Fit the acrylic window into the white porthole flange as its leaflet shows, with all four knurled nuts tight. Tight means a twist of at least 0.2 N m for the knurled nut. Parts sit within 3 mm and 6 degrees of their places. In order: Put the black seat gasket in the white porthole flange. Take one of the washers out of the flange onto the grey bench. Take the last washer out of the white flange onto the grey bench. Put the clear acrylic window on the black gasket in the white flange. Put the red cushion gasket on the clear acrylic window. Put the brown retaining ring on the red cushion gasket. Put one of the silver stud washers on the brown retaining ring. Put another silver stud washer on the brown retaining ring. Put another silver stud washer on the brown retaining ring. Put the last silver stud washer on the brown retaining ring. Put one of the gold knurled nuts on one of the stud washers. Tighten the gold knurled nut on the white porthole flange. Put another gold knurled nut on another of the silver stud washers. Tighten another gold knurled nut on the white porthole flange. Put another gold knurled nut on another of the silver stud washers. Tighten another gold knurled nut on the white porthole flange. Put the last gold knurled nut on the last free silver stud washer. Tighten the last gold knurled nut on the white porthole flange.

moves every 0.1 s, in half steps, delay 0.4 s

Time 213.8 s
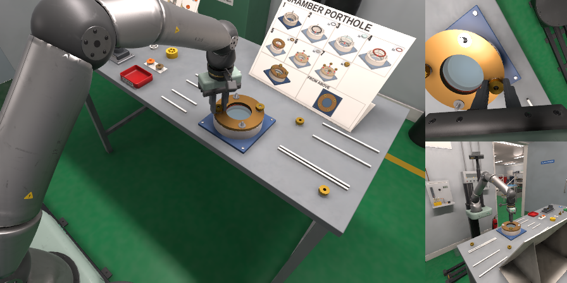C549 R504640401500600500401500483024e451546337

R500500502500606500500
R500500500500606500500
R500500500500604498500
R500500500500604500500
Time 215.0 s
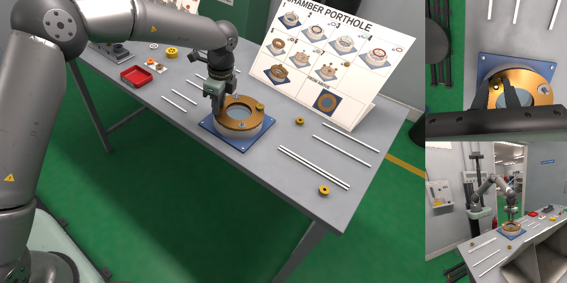C549 R504641401500600500563500578024e436552350

R500502500500598500500
R500500500500560500500
R500500500500520500500
R500500500500504500500
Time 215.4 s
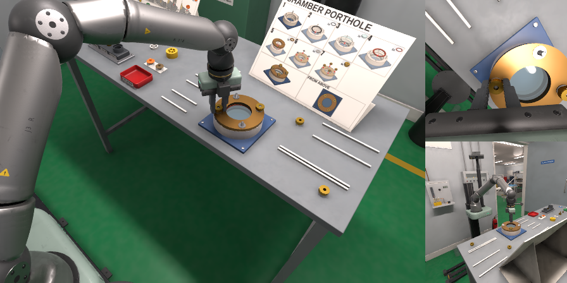C549 R504641401500600500600500508024e432555354

hold
hold
R500500500500486500514
R500500500500468500510
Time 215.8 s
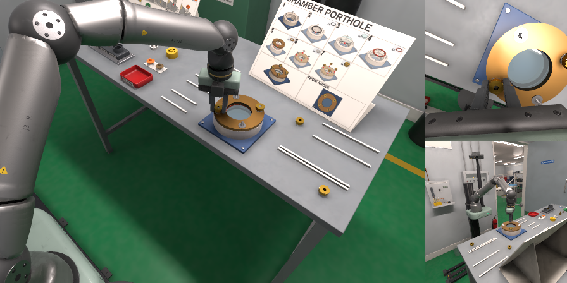C549 R504641401500600500598500481024e431556355

R500500500500436500500e507494493
R500500500500408500500
R498500500500396500500
R500500498500396500500
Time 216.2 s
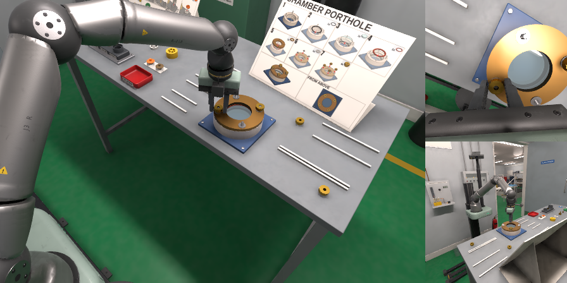C549 R504641402500600500600500492034e431556355

R500500500500396500500
R502500500500394500500
R500498500500394500500
R500500500500396500500
